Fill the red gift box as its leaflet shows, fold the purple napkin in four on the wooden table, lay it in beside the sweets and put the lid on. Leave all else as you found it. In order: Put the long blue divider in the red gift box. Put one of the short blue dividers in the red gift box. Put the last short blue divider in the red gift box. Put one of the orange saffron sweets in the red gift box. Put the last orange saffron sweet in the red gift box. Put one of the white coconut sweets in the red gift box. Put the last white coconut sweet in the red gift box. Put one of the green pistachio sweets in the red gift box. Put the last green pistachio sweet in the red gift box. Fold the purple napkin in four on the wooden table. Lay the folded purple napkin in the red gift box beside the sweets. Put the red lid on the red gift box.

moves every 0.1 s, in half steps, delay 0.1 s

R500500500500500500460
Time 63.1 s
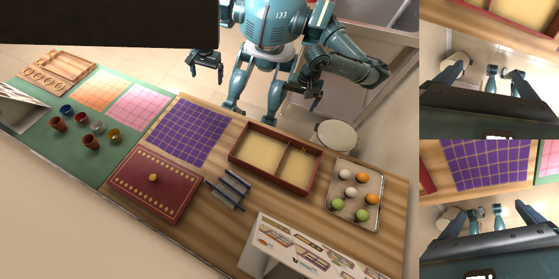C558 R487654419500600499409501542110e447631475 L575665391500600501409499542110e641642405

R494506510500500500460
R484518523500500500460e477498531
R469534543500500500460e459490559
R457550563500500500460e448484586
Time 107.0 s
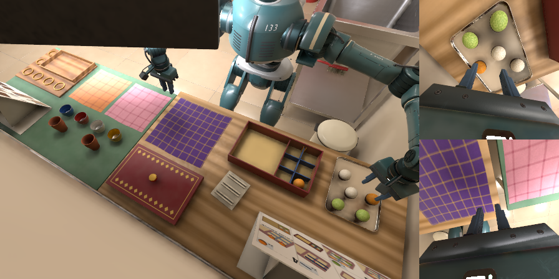C558 R443668418500600499414500550026e415621488 L628677306499600500468500595049e650625378

L535504492499498498500
L513502496
hold
hold
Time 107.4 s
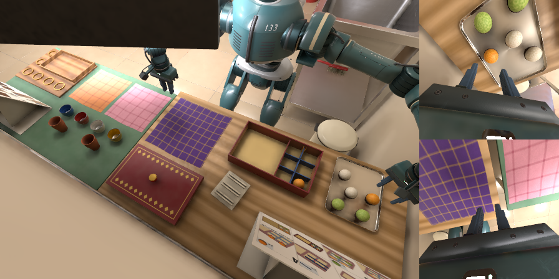C558 R443668418500600499414500550026e415621488 L634678305500600500468500595049e650625378

hold
hold
L491516497
L482534495
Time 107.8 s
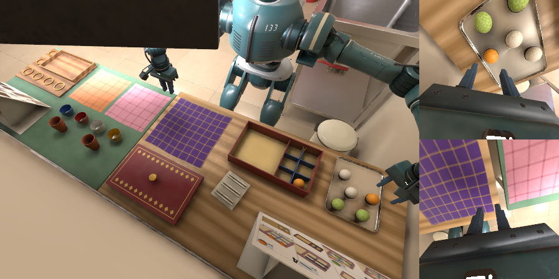C558 R443668418500600499414500550026e415621488 L634679305500600500468501595049e650625378

L482544497
L487542498
L492538500e496504493
L498532499e496502495
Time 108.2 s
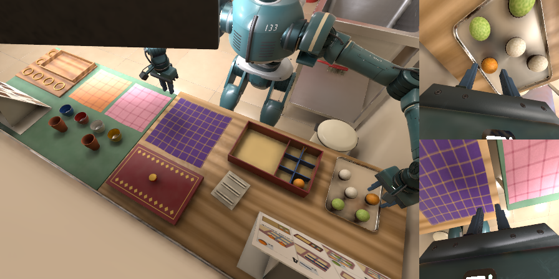C558 R443668418500600499414500550026e415621488 L631688304500600500468500595049e649627376

L500518500e499500496
L500508500
hold
L500500500500500500484
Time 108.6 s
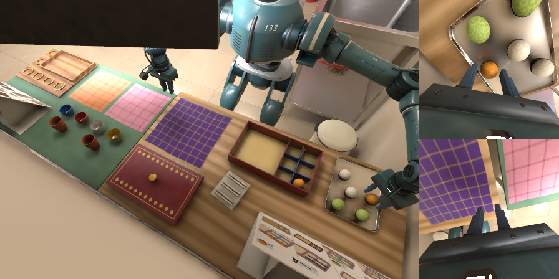C558 R443668418500600499414500550026e415622488 L631690304500600500468500595049e649627376

hold
hold
hold
hold
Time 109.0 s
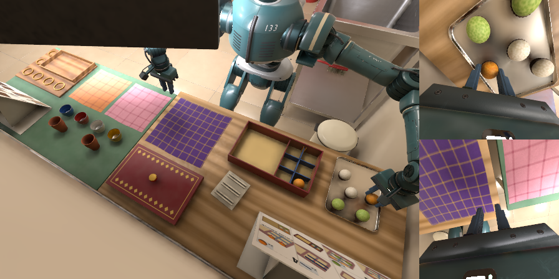C558 R443668418500600499414500550026e415622488 L631690304500600500468500595035e649627376

hold
L500486500
L500470500
L502452499
L496440501
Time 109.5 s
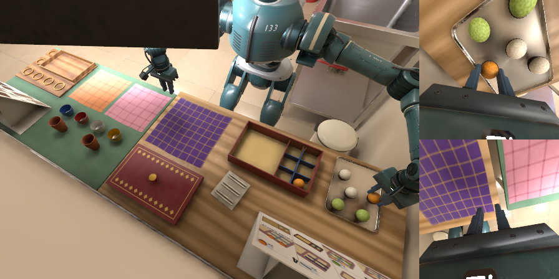C558 R443668418500600499414500550026e415622488 L631685304500600500468500595035e649626376

L477432507
L452432514
L422458525
L395488533
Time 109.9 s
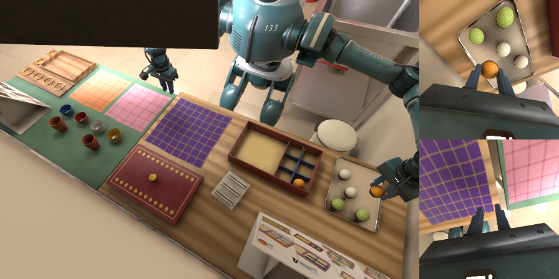C558 R443668418500600499414500550026e415622488 L621672307500600499468501595035e649624376

L379506536502502501500
L375506537
L376506539e469510472
L378506539e458508465
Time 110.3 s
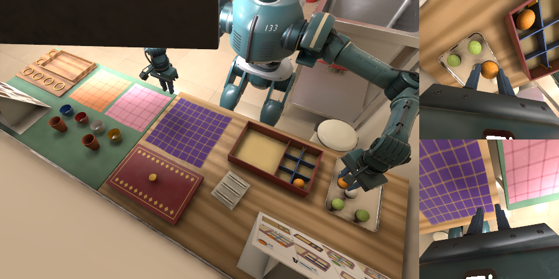C558 R443668418500600499414500550026e415621488 L595673315500600500468500595035e643627371

L378506539e454510464
L378506539501502502500
L387504534
L400504530
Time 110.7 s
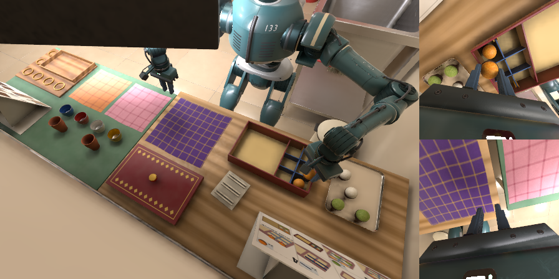C558 R443668418500600499414500550026e415622488 L569674323499600501469499595035e632630362

L427502522
L453502516
L478500509
L492500502
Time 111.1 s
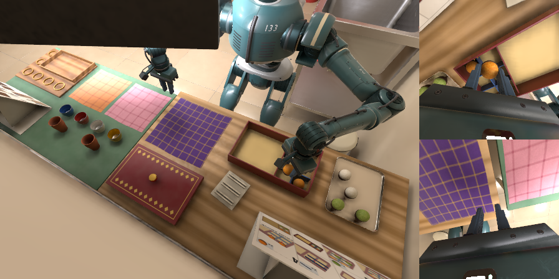C558 R443668418500600499414500550026e415622488 L558675326499600501469499595035e624631359

hold
hold
hold
L500516500
L500532500
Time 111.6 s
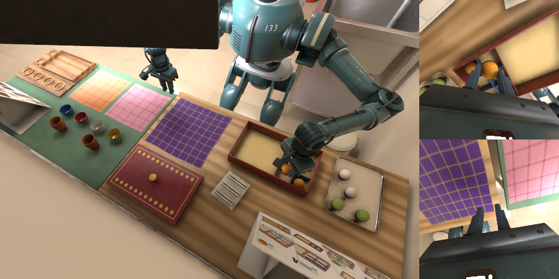C558 R443668418500600499414500550026e415622488 L558676326499600501469499595035e624632359

L500540500
L500540500
L500540500
L498534501
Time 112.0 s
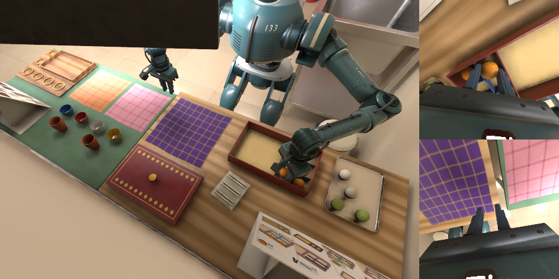C558 R443668418500600499414500550026e415622488 L558685326499600501469499595035e625635359

L498528501
L500520500
L500512500
hold
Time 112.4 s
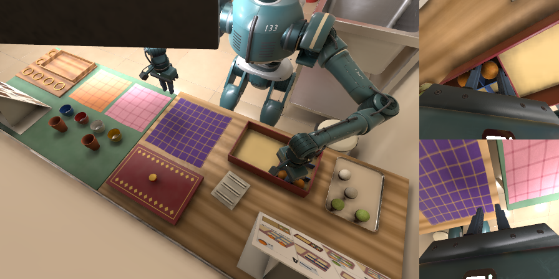C558 R443668418500600499414500550026e415622488 L558689326499600501469499595035e625636360

hold
hold
L500500500500500500505
hold
hold
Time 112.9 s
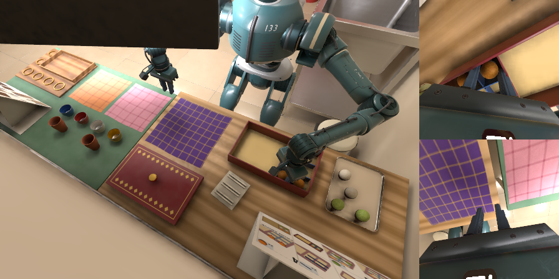C558 R443668418500600499414500550026e415622488 L558689326499600501469499595040e625636360

hold
L500492500
L500476500
L500454500
L502434499
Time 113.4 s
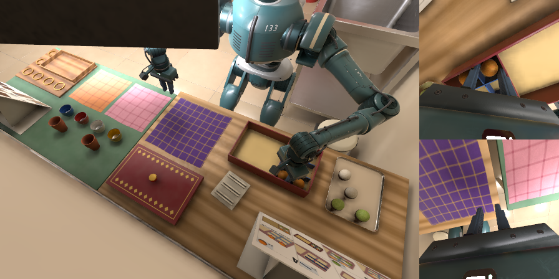C558 R443668418500600499414500550026e415622488 L558684326499600501469499595040e625635359

L525432501500500500510e520468504
L565448501
L605474502
L630498503
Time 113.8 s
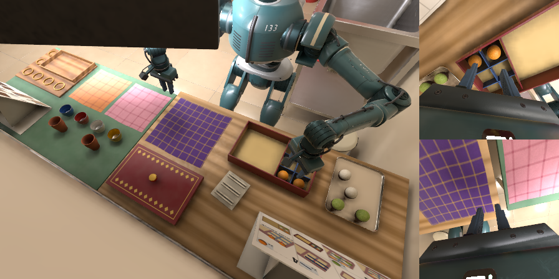C558 R443668418500600499414500550026e415622488 L570673326499600501469499595050e634629364

L639512504500498500500
L641514504
L637514503
L630512503499500498500
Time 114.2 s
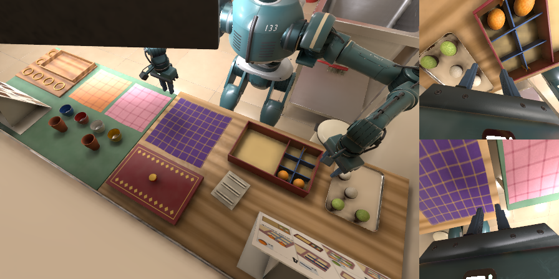C558 R443668418500600499414501550026e415622488 L600676327499600500468499595050e653623381

L607510503
L576508502
L544506499
L518502499
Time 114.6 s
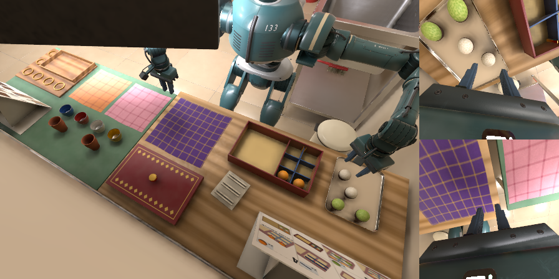C558 R443668418500600499414500550026e415622488 L617678328500600500468500595050e659619390

hold
hold
hold
hold
L491518498
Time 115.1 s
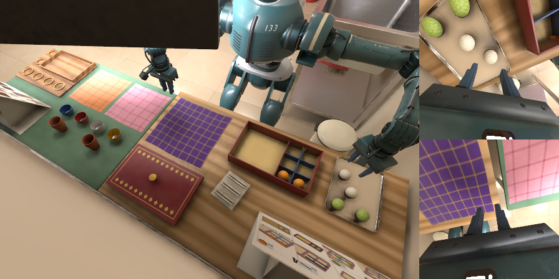C558 R443668418500600499414500550026e415622488 L618678328500600500468500595050e659619390

L486536496
L486544496
L491542497
L496538499
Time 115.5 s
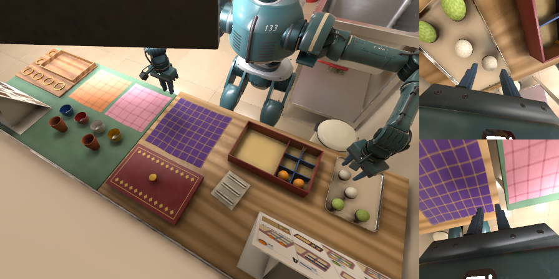C558 R443668418500600499414500550026e415622488 L615686327500600500468500595050e658620388

L498532501
L500520500
hold
hold
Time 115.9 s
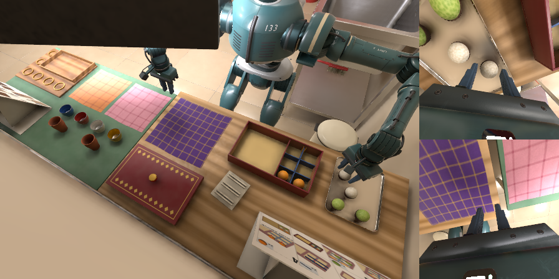C558 R443668418500600499414500550026e415622488 L615690327500600500468500595050e657621387

L500500500500500500483
hold
hold
hold
hold
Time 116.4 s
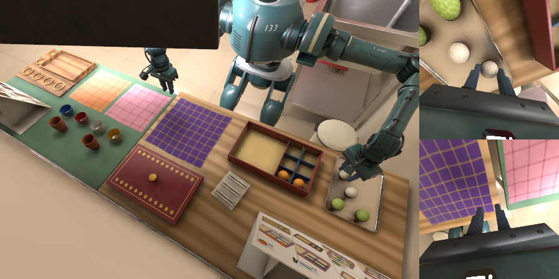C558 R443668418500600499414500550026e415622488 L615690327500600500468500595036e657621387

hold
L498486501500500500496
L498468501
L500450500
L496440501
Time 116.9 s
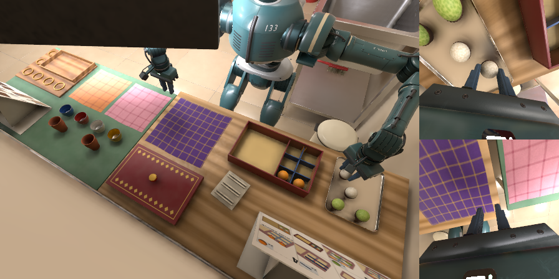C558 R443668418500600499414500550026e415622488 L615686327500600500468500595036e658620388

L474434504
L445436506
L411466510
L385496513
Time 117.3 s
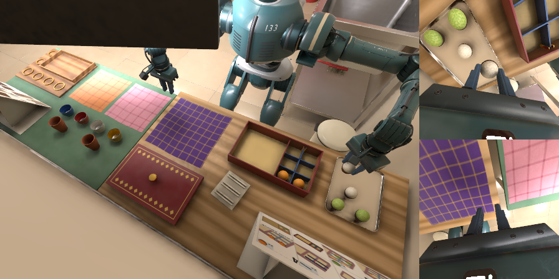C558 R443668418500600499414500550026e415622488 L607673328500600500468500595036e655622383

L381510515502502501500e448524436
L393510513
L419506509
L448506507
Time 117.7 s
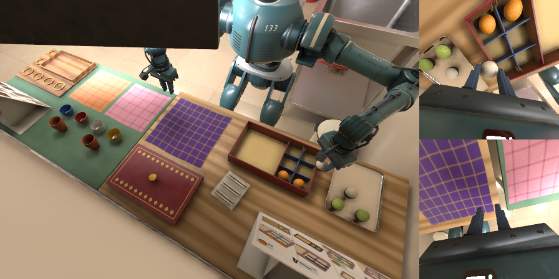C558 R443668418500600499414500550026e415622488 L583674331500600501469499595036e644627371

L476502503
hold
hold
hold
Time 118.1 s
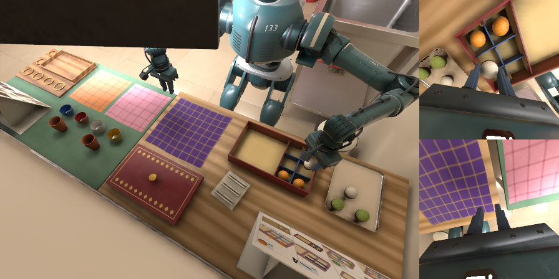C558 R443668418500600499414500550026e415622488 L578675331499600501469499595036e642628370

hold
L501516502
L499532502499500502500
L499542502
L501542502
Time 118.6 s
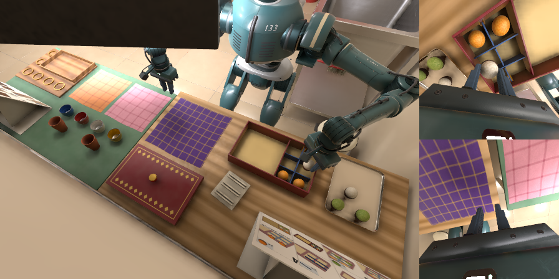C558 R443668418500600499414500550026e415622488 L578679332498600501469499595036e643629371

L500540500
L500536500
L500528500
L500520500
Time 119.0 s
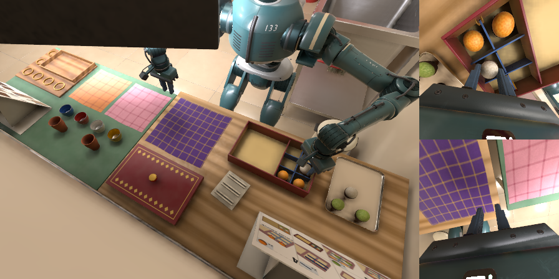C558 R443668418500600499414500550026e415622488 L578688332498600501469499595036e643630371

L500512500
hold
L500502500
hold
L500502500499500498514
